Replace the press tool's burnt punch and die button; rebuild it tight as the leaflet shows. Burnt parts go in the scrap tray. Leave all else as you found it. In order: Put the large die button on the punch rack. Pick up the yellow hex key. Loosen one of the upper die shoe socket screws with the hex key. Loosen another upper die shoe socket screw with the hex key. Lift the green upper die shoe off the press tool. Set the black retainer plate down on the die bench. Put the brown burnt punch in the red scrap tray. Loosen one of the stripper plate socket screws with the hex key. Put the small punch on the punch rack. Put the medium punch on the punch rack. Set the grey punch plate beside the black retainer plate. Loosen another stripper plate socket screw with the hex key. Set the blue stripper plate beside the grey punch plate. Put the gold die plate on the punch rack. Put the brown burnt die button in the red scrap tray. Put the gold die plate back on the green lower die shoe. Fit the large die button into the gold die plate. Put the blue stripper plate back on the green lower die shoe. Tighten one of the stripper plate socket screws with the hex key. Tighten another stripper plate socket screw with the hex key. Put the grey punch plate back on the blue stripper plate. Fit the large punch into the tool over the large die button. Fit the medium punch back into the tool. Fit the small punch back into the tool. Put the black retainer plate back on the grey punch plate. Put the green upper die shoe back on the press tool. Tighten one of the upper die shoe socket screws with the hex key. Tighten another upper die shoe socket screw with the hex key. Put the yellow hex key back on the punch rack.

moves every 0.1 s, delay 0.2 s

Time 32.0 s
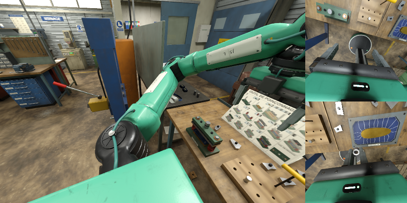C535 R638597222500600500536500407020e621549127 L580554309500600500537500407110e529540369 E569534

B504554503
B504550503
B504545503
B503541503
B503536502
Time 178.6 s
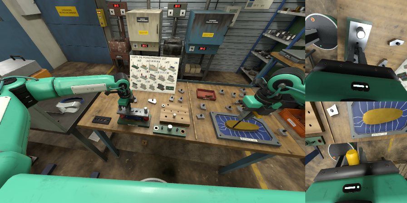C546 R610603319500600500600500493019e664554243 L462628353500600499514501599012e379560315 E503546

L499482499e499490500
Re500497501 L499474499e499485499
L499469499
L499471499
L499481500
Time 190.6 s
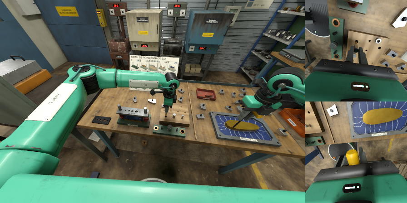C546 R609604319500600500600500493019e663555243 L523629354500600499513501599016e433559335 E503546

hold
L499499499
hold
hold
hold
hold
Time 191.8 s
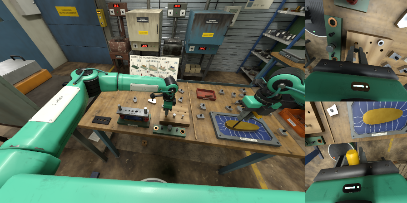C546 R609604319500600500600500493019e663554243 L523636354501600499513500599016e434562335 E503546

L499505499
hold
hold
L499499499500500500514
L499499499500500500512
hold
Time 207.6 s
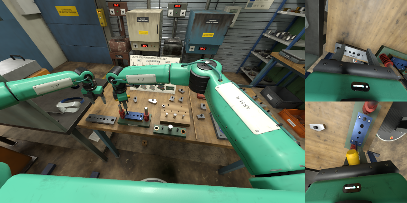C546 R461620354501600501544500410019e548550327 L409629368500600500600500503068e359557292 E503546

R500500499500445501500e499505500
R500500499500445501500
R501500499500449501500
R501500499500468501500
R501500499500488500500
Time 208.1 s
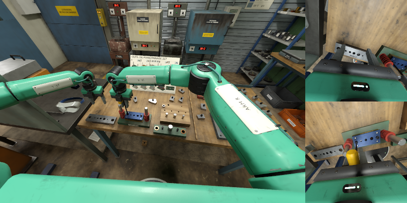C546 R460620354501600501599500489019e549552328 L409629368500600500600500503068e359557292 E503546

R501500499500498500500
hold
R501499499500501500500
R501494499500506500500
R501490499500514500500
R501490498500529500500
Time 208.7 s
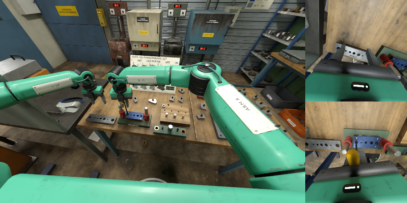C546 R460620354500600501600500508019e549553328 L409629368500600500600500503068e359557292 E503546

R501495498500543500500
R501498498500550500500
R501499499500551500500
R502499499500551500500e497493499
R502500498500551500500
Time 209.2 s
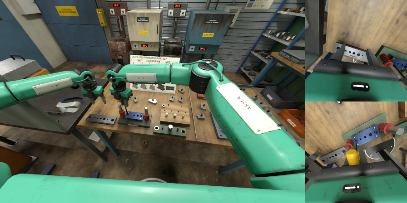C546 R460618354500600500587500451019e549550328 L409629368500600500600500503068e359557292 E503546

R501499498500551500500
R501499498500552500500
R501499498500552500500
R501499498500551500500
R501499499500551500500
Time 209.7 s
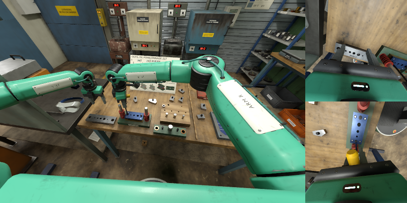C546 R461618354500600501510501401019e549547327 L409629368500600500600500503068e359557292 E503546

R502499499500551500500
R502499499500551500500
R501499499500551500500
R500499498500552500500
R501499498499552500500
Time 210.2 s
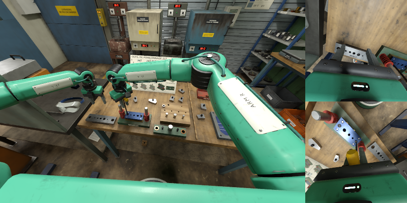C546 R461618354500600501425501434019e548544327 L409629368500600500600500503068e359557292 E503546

R501499499499551500500
R501499499500551499500
R501499498500551499500
R501499498500551500500
R501498499500551500500
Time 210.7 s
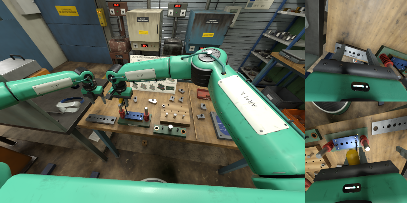C546 R461618354500600500403500523019e547541326 L409629368500600499600500503068e359557292 E503546

R501499499500548500500e493491497
R501499499500531500500
hold
hold
hold
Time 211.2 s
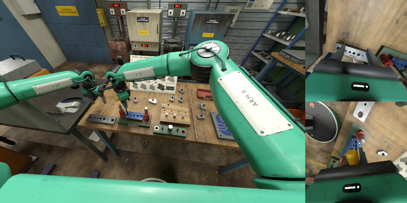C546 R461618354500600501451499587019e545536324 L409629368500600500600500503068e359557292 E503546

R501499498500500500500
R501499498
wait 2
R501503499500501500500
R501507499
R501506499
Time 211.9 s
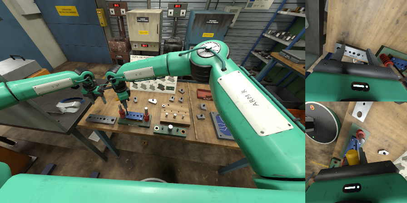C546 R461618354500600501452499588019e545536324 L409629368500600500600500503068e359557292 E503546

hold
hold
R501501499499478501500
R501501499499457501500
R501501499500448501500
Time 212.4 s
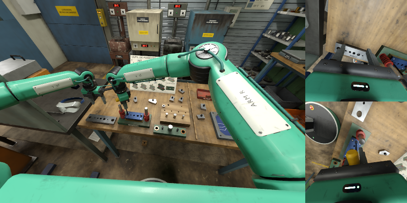C546 R461620354500600501453499588019e545537325 L409629368500600500600500503068e359557292 E503546

R500501499501447501500
R500500499500446501500
R500500500500446501500
R501500500500447501500
R501500500501447501500
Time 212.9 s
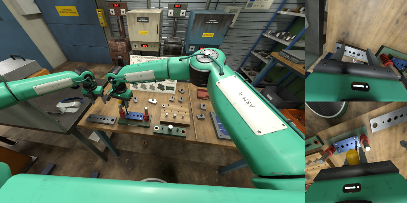C546 R460620354501600500402501519019e546542326 L409629368500600500600500503068e359557292 E503546

R501500500501446502500
R500500500501446502500
R500500500501447501500
R500500500501447501500
R500500500501447502500
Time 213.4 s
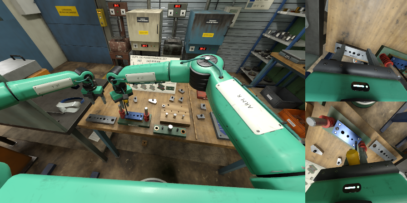C546 R461620354501600500429500429019e547547327 L409629368500600500600500503068e359557292 E503546

R500500500500446502500
R500500500500447502500
R499500499501447502500e501504500
R499500499501447502500
R500500499500446502500
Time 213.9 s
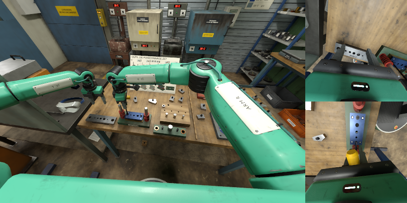C546 R461620354501600500519499402019e548550327 L409629368500600500600500503068e359557292 E503546

R500500499500446502500
R500500499500447502500
R500500498500446501500
R500500498500450501500
R501500498500468501500
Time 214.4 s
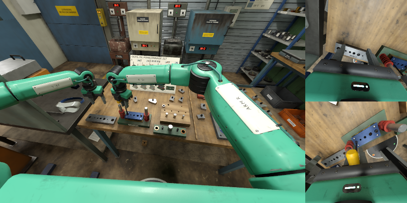C546 R460620354500600501592500460019e549551328 L409629368500600500600500503068e359557292 E503546

R501500499
hold
hold
R501494498500505500500
R501490498500514500500
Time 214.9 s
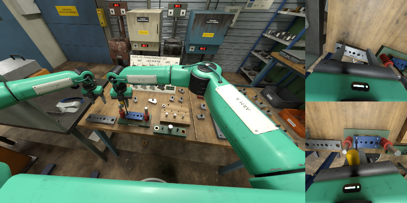C546 R460620354500600500600500507019e549553328 L409629368500600500600500503068e359557292 E503546

R501490498500529500500
R501495498500543499500
R501498499499550499500
R501499499500551500500
R502500499500551500500e498493499
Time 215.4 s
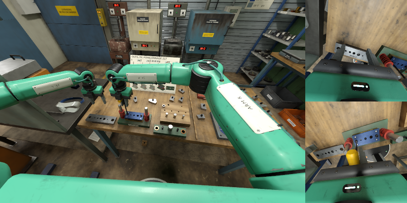C546 R460617354500600500594500467019e549550328 L409629368500600500600500503068e359557292 E503546

R502499498500551500500
R501499498500551500500
R501499498500552500500
R501499499500551500500
R501499499500551499500
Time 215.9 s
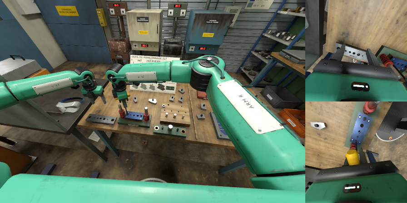C546 R461617354500600500529500404019e549547327 L409629368500600500600500503068e359557292 E503546

R501499499499552499500
R501499498500552500500
R502499499500551500500
R502499499500551500500
R501499499500551499500
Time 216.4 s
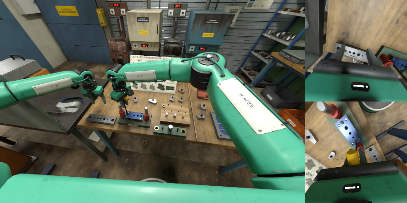C546 R461618354500600500438500421019e548544327 L409629368500600499600500503068e359557292 E503546

R501499498500552499500
R500498498500552500500
R501499498500551500500
R501499499499551499500
R501499499499551499500
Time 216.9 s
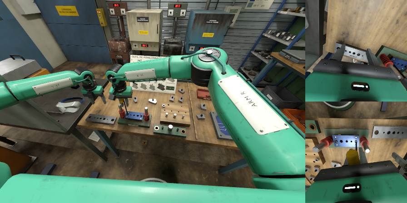C546 R461618354500600500400500505019e547541326 L409629368500600500600500503068e359557292 E503546

R501499499500551500500
R501499498500548500500
R502499499500530500500
R501499499500512500500
hold
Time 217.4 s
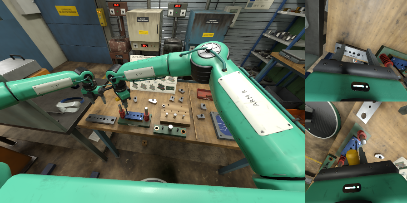C546 R461618354500600500444500583019e546536325 L409629368500600500600500503068e359557292 E503546

hold
R501503498
R502507498
R502506498
hold
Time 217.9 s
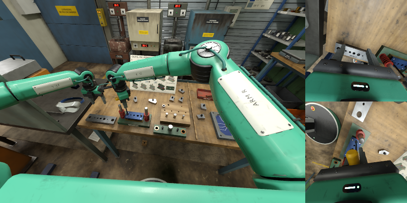C546 R461619354500600500453500588019e545536324 L409629368500600500600500503068e359557292 E503546

hold
R501501499500478500500
R501501499500457500500
R501501499500448501500e500512503
R500501499500447501500
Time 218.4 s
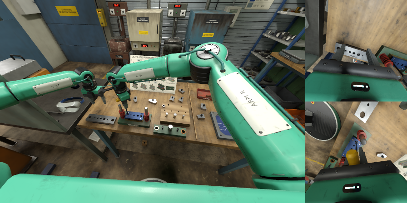C546 R461620354500600500435500576019e545537325 L409629368500600500600500503068e359557292 E503546

R500501499500446501500
R500501500500446501500
R500501500500446501500
R500501500500446501500
R500501500501447502500
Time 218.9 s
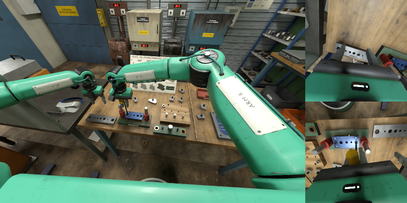C546 R461620354501600500400501490019e546542326 L409629368500600500600500503068e359557292 E503546

R500500500501447502500
R500500500501446502500
R500500500501446502500
R500500500501447502500e500506501
R500500500501446502500
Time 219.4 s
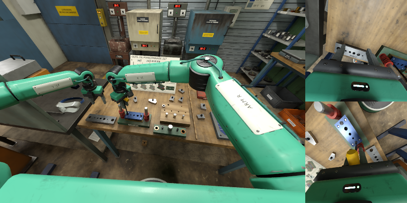C546 R461620354501600500453500412019e547547327 L409629368500600500600500503068e359557292 E503546

R500500500501446502500
R500500499500447502500
R499500499500447502500
R499500499500447502500
R500500499500447502500
